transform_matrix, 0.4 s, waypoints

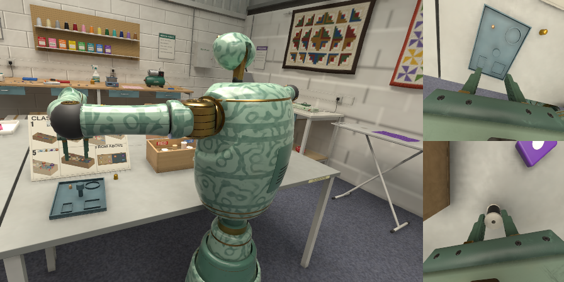R 187 -608 847, 0 1 -100, 0 -100 -1, 34. L 520 342 993, 0 0 -100, -41 -91 0, 52. Base. Camera -305 781 1368, 48 -82 -31, -84 -53 10
right matrix: 1.000 -0.003 -0.003 0.187 -0.003 -1.000 0.008 -0.608 -0.003 -0.008 -1.000 0.847; gripper: 0.034
left matrix: 0.910 -0.415 0.000 0.520 -0.415 -0.910 0.001 0.342 -0.001 -0.001 -1.000 0.993; gripper: 0.052
base: 0.000 0.000 0.000

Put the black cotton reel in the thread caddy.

right matrix: 1.000 0.005 -0.005 0.193 0.005 -1.000 -0.002 -0.601 -0.005 0.002 -1.000 0.937; gripper: 0.024
left matrix: 0.910 -0.415 0.000 0.520 -0.415 -0.910 0.001 0.342 0.000 -0.001 -1.000 0.993
